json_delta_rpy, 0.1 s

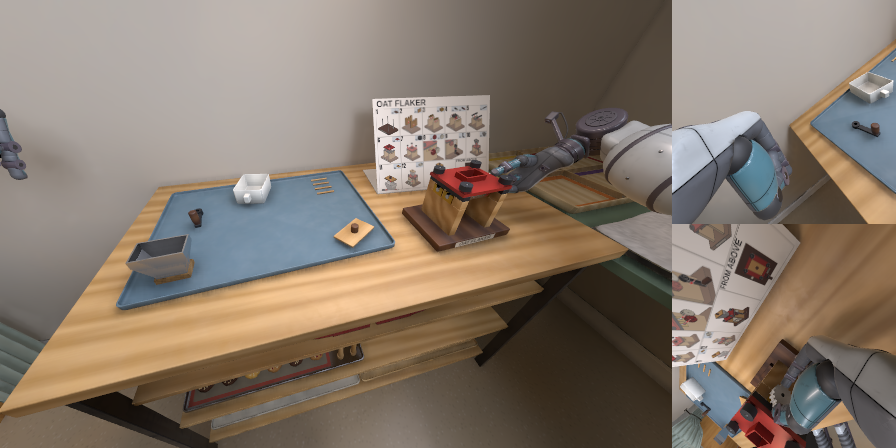R 759 -484 117, -17 98 -3, 18 0 -98, 15, tips 22 34 152, 23 83 154, 9 56 79. L 721 559 213, 0 0 -100, -100 0 0, 0, tips 30 -54 100, 26 -59 153, 8 -54 93. Camera 264 -9 399, 78 -8 -62, -11 -99 0

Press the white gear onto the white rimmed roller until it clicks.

{"right": {"position": {"x": 0.1, "y": 1.0, "z": 0.5}, "grip": 0.00}}
